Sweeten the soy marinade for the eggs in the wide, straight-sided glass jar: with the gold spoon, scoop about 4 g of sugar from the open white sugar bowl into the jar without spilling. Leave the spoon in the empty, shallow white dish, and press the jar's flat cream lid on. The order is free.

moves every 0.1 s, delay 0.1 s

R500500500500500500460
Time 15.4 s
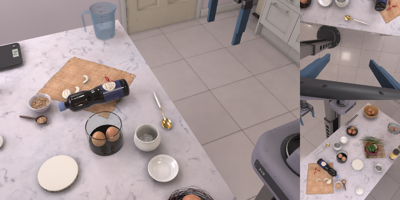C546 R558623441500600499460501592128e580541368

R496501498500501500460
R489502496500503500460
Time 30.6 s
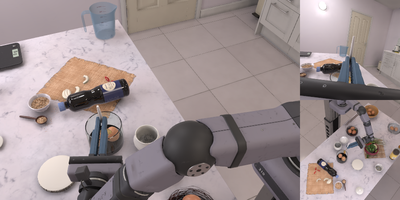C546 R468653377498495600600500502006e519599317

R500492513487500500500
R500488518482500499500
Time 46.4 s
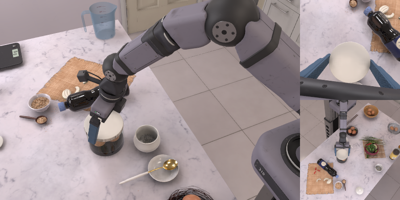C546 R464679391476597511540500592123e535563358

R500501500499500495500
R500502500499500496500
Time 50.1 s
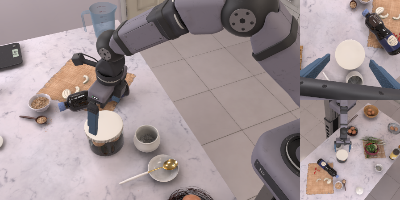C546 R468662388483598509540499592128e541555356

R515481493
R509490496
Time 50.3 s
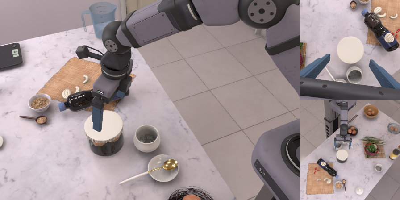C546 R472656386483598509540499592128e546550353

hold
hold
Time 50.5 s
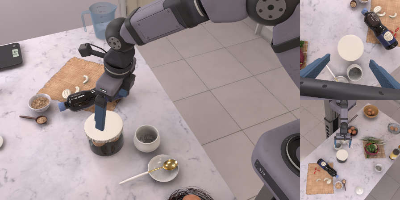C546 R474654386483598509540499592128e548548352

hold
hold
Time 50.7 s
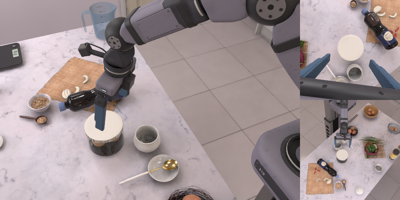C546 R474654386483598509540499592128e548548352

hold
hold
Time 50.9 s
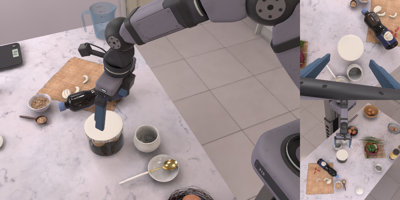C546 R474654386483598509540499592128e548548352

hold
hold
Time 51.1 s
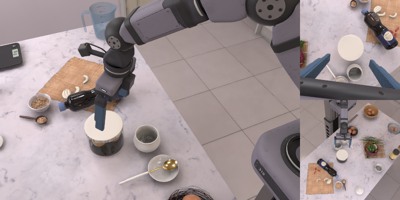C546 R474654386483598509540499592128e548548352

hold
hold
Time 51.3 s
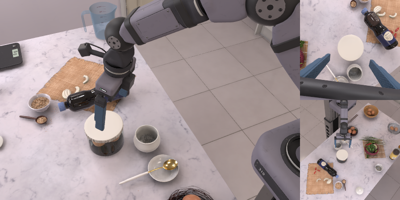C546 R474654386483598509540499592128e548548352

done
